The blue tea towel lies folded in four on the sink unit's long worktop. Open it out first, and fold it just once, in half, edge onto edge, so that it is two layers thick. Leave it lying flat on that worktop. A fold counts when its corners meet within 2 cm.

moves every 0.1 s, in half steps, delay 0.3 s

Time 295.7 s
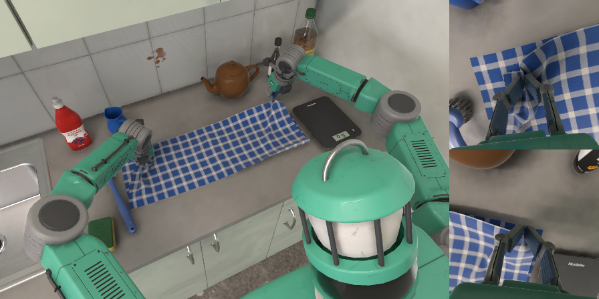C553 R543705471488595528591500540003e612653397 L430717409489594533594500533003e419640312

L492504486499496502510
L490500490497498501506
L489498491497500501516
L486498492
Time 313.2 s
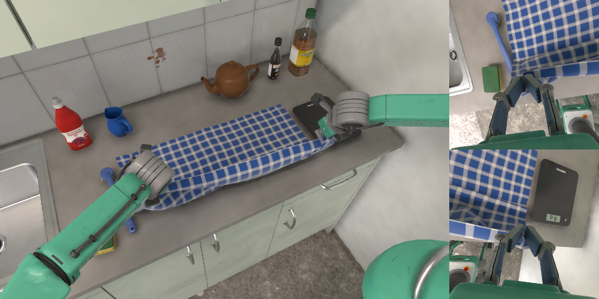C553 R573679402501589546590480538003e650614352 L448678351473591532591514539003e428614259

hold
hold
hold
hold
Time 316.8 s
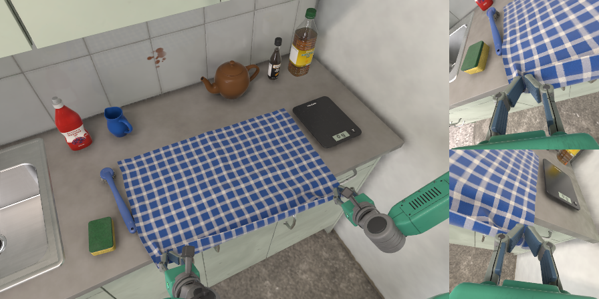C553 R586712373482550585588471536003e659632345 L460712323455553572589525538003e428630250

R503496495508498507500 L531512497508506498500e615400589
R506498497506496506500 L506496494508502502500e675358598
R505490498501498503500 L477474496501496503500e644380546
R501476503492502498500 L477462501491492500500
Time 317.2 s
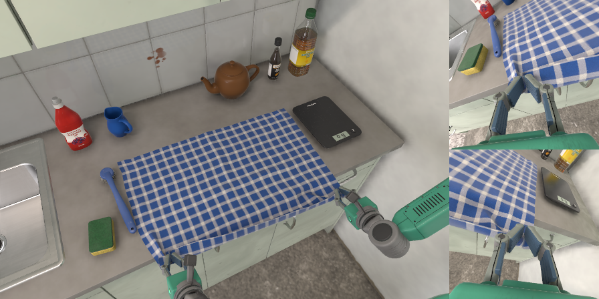C553 R586711372477544587589474537003e662635345 L463713323458547578591520537003e429630252

R492458509483506490500 L484456507479492493500
R488444516472508484500 L488448514470492488500
R488434521467510481500e499424469 L488438518465492485500
R490434522466512483500e493432471 L491436520463490484500
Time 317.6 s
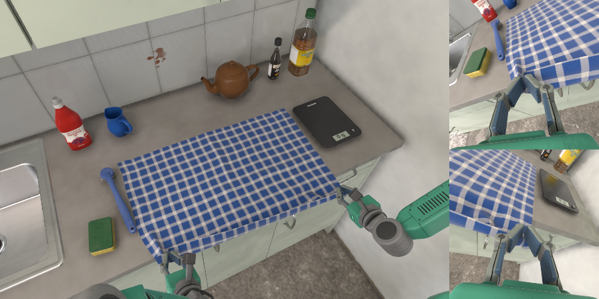C553 R587709373477546586589475538003e664634345 L461709323456549576590521538003e455607263

R493446521471510486500 L494444519469492485500
R494460519477506492500 L496458519479496488500e592458492
R494470515484504496500 L495472513486498492500
R495474513488502498500 L494474510488496493500
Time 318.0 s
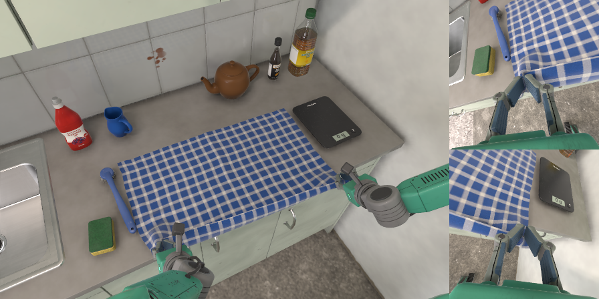C553 R584697378489566574589473537003e664620339 L458697327459569559590521538003e466589252

R495474513489504496500 L492474509488496493500e569490511
R495470518486504497500 L495468518491498492500e523498504
R489462524480504495500 L490464526487496490500e431510489
R484456532475506495500 L485460531480496487500e368526481
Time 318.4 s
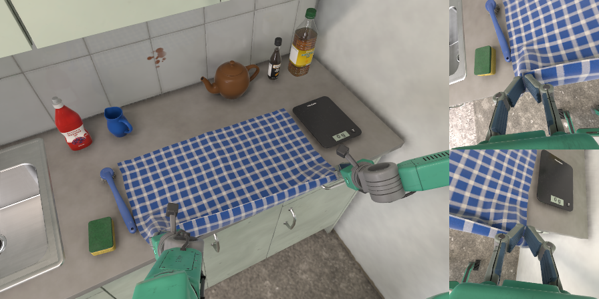C553 R583691382494575566589474538003e662614336 L457691331462578550590520538003e484582251

R481452533475506495500 L483460527478496483500
R483458530480506495500 L484464525479496484500
R493468521484504496500 L490470517485498489500
R499482511 L498482508
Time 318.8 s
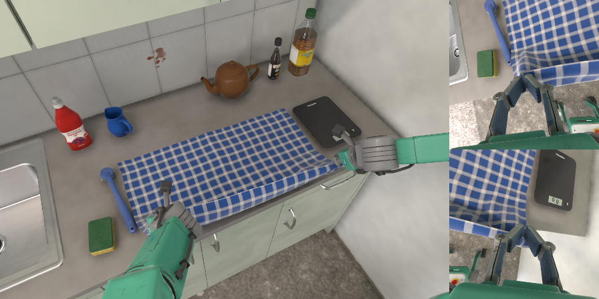C553 R581684388498584554590477538003e659611335 L456683337467586540591517538003e476583248

L502492501498500499500
hold
L502496497
hold
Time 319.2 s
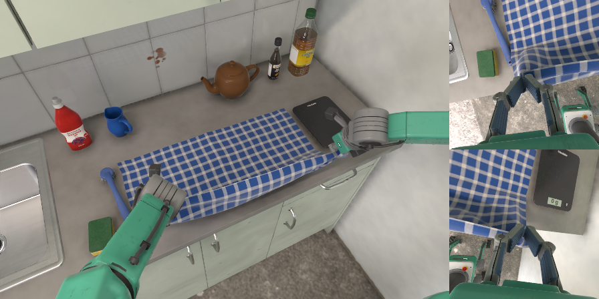C553 R579679392502589546590479538003e655610336 L454679340473591532591514538003e463589248

hold
R499498497 L497498496
R497498496499500502500
hold
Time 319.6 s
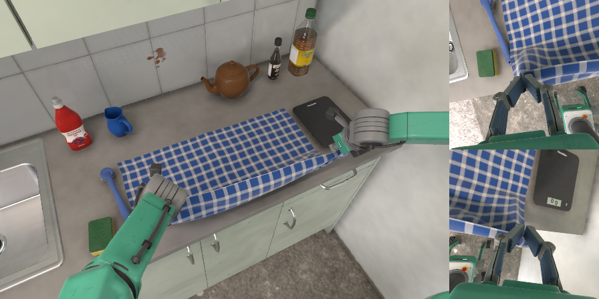C553 R579679392502589546590479538003e655610336 L454679341473591532591514538003e463589248

R499496497500500500500
R501496498
hold
hold
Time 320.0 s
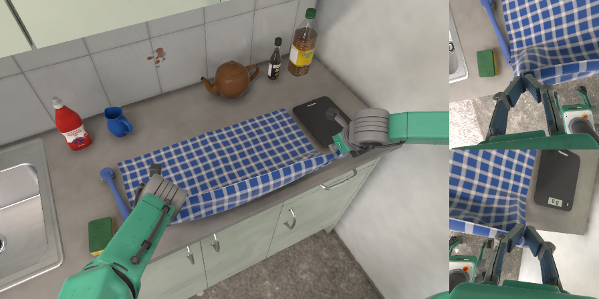C553 R579679392501589546590479538003e655610336 L454679340473591532591514538003e463589248

B504500500
B515501500
B530501500
B543502500
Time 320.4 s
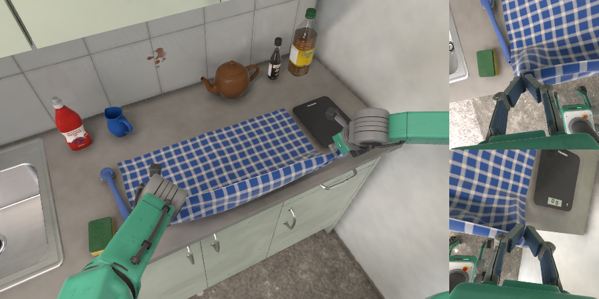C553 R579679392501589546590479538003e655610336 L454679340473591532591514538003e463589248

B554502501
B560503501
B562503501
B559503500
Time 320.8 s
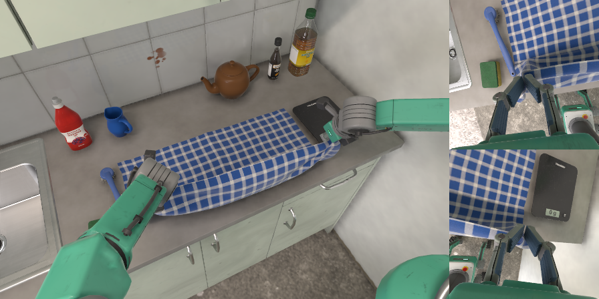C553 R573679404501589546590479538003e650610346 L448679353473591532591514538003e459589258

B552502500
B541502501
L502494492 B527501501
B512501500
